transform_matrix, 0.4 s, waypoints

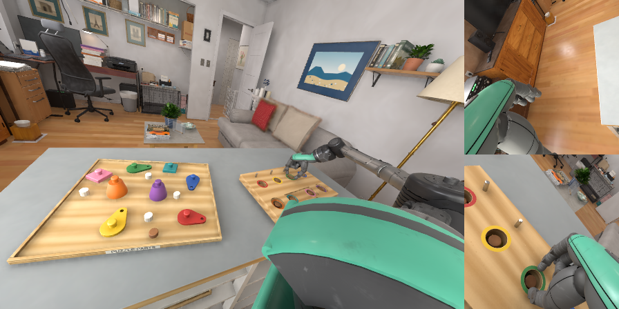R 226 -772 49, 1 -1 -100, 99 -13 1, 16, tips 15 25 125, 15 68 126, 7 45 65, -10 42 57, -22 41 52. L 447 220 385, 0 0 -100, -100 0 0, 96, tips 15 12 123, 21 -106 124, 4 -106 125, -13 -107 122, -28 -104 102. Base. Head -55 20. Camera 179 -77 414, 43 -77 -47, -79 -57 21
right matrix: 0.130 0.992 0.009 0.226 0.992 -0.129 -0.007 -0.772 -0.006 0.010 -1.000 0.049; gripper: 0.016; thumb: 0.015 0.025 0.125; index: 0.015 0.068 0.126; middle: 0.007 0.045 0.065; ring: -0.010 0.042 0.057; little: -0.022 0.041 0.052
left matrix: 0.001 -1.000 -0.002 0.447 -1.000 -0.001 0.000 0.220 0.000 0.002 -1.000 0.385; gripper: 0.096; thumb: 0.015 0.012 0.123; index: 0.021 -0.106 0.124; middle: 0.004 -0.106 0.125; ring: -0.013 -0.107 0.122; little: -0.028 -0.104 0.102
base: 0.000 0.000 0.000
head: -0.964 0.354

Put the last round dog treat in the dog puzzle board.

right matrix: 0.124 0.992 0.014 0.225 0.992 -0.124 -0.005 -0.770 -0.003 0.014 -1.000 0.063; gripper: 0.015; index: 0.015 0.067 0.126; middle: 0.007 0.043 0.073; ring: -0.010 0.041 0.065; little: -0.020 0.038 0.058
left matrix: 0.000 -1.000 -0.001 0.447 -1.000 0.000 0.001 0.220 -0.001 0.001 -1.000 0.386
